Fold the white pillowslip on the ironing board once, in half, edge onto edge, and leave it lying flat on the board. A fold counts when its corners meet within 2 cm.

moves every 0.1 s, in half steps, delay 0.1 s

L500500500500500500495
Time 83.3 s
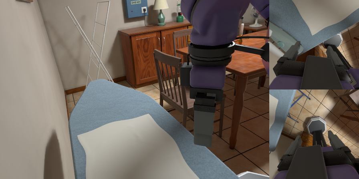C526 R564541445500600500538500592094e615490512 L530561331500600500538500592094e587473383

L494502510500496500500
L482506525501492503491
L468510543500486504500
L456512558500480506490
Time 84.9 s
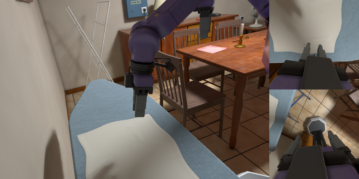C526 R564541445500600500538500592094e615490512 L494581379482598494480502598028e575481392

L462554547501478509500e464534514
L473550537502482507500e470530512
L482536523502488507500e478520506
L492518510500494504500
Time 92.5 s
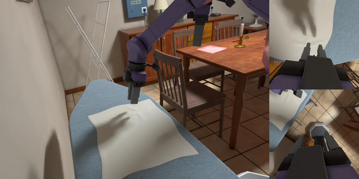C526 R552547433487599500523503597061e608492504 L487593421477597492465500594028e563494398

R418556420500470528489 L459474424498498499500e482488454
R418564418499468530500 L455484418
R419570421498468532490 L454492415
R424578425498468532500 L456500416
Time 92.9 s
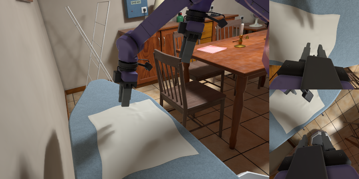C526 R537558419471596496503505600040e598497493 L479589407478597491464500593028e560492389

R430582432499468530490 L457504418
R437584436499468530500 L458508421
R445586444500470528500 L461510424
R456584455499472525500 L464512432
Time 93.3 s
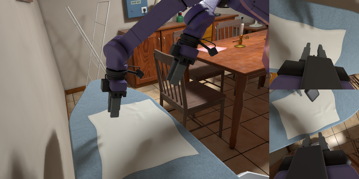C526 R524573406456589488482504598030e591507484 L471590392478597491464501593028e554494381

R463578462498476523500 L468510440500498500500
R472568472499480519500 L473510448
R480556479500484515497 L478508459
R489534489500490511500 L487506473
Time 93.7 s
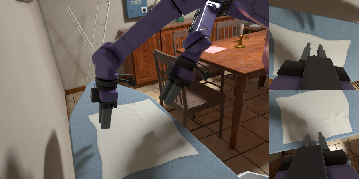C526 R517587399447583481467501594029e586516480 L465592381478597491464501593028e550497374

hold
hold
R501500503
hold
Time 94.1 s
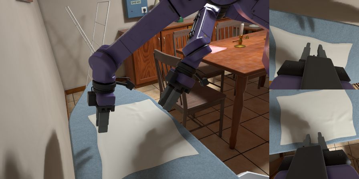C526 R516590398445581479464500593027e585518479 L464592378478597491464501593028e549498372

hold
hold
R501528498 L498524499502502501500
R501554496 L496548499
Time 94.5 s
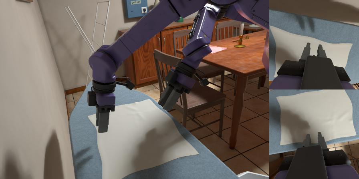C526 R516590398445581479464500593027e585518479 L464593378478597491464501593028e549498373

R502566494498502499500 L494560498502504501500
R500556496 L494552498
R501538498 L498534499
R504522501 L502518501499500502500
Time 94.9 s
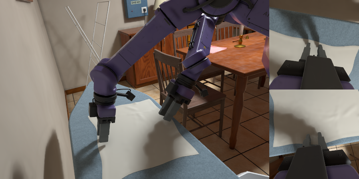C526 R516601397445581479465501594027e584523477 L463603378478597492465500594028e546503372

R504508501 L502508501
R502504501 L502504501
hold
hold
R500504500501500498490 L500506500500500500490
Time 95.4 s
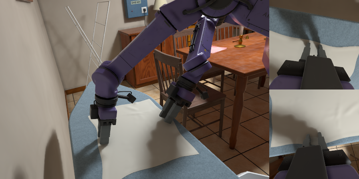C526 R517603397445581479465500594027e584525477 L463604378477597492465500594028e545504373

R500504500501500498490 L500506500500500500490
R500504500500500500492 L500506500501500498490
R500504500500500500491 L500506500501500498491
L500506500500502500492
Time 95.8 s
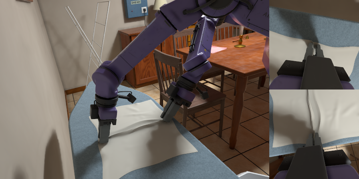C526 R517603397445581479465500594009e584525477 L463604378477597492465500594015e545504373

R498504499501498498495 L500506500500502500495
hold
hold
hold
